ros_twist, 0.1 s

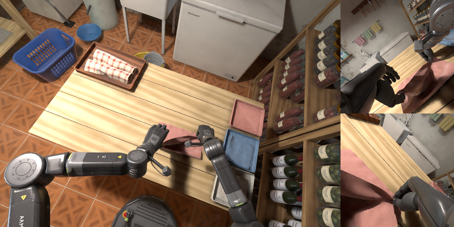R 664 -60 19, 0 0 -100, 96 27 0, 0, tips 13 42 124, 19 51 126, 3 48 125, -13 48 121, -28 49 109. L 556 111 125, 26 -8 -96, -96 10 -27, 40, tips 15 -19 125, 21 -74 126, 4 -74 125, -13 -75 122, -27 -77 109. Base. Camera 377 81 858, 39 5 -92, 35 -93 9

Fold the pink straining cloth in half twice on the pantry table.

right_twist: {linear: {x: -0.024, y: -0.013, z: 0.044}, angular: {x: 0.07, y: -0.03, z: -0.09}}
right_gripper: {position: 0.000}
right_thumb: {thumb_x: 0.000, thumb_y: 0.000, thumb_z: 0.000}
right_index: {index_x: 0.000, index_y: 0.000, index_z: 0.000}
right_middle: {middle_x: 0.000, middle_y: 0.000, middle_z: 0.000}
right_ring: {ring_x: 0.000, ring_y: 0.000, ring_z: 0.000}
right_little: {little_x: 0.000, little_y: 0.000, little_z: 0.000}
left_twist: {linear: {x: 0.006, y: 0.015, z: 0.003}, angular: {x: 0.00, y: 0.00, z: 0.00}}
left_gripper: {position: 0.040}
left_thumb: {thumb_x: 0.000, thumb_y: 0.000, thumb_z: 0.000}
left_index: {index_x: 0.000, index_y: 0.000, index_z: 0.000}
left_middle: {middle_x: 0.000, middle_y: 0.000, middle_z: 0.000}
left_ring: {ring_x: 0.000, ring_y: 0.000, ring_z: 0.000}
left_little: {little_x: 0.000, little_y: 0.000, little_z: 0.000}
cmd_vel: {linear: {x: 0.000, y: 0.000}, angular: {z: 0.00}}
